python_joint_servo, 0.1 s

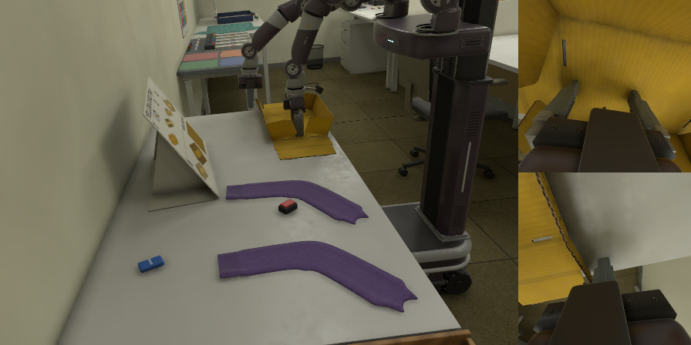R joints 3 97 -15 47 0 47 -93, 623 -221 40, 6 0 -100, 100 0 6, 0. L joints -19 63 29 66 0 23 19, 469 44 15, 0 0 -100, 0 -100 0, 94. Torso joints 778. Base. Camera 673 1447 556, -3 -89 -45, -99 8 -8
right.servo_j([0.055, 1.695, -0.257, 0.825, -0.001, 0.815, -1.630])
right.gripper.move(0.000)
left.servo_j([-0.338, 1.101, 0.498, 1.149, 0.004, 0.397, 0.333])
left.gripper.move(0.094)
torso.move(0.778)
base.move(0.000, 0.000, 0.000)

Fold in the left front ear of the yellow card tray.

right.servo_j([0.055, 1.746, -0.255, 0.758, 0.000, 0.824, -1.630])
left.servo_j([-0.338, 1.140, 0.493, 1.121, 0.003, 0.394, 0.333])
torso.move(0.777)
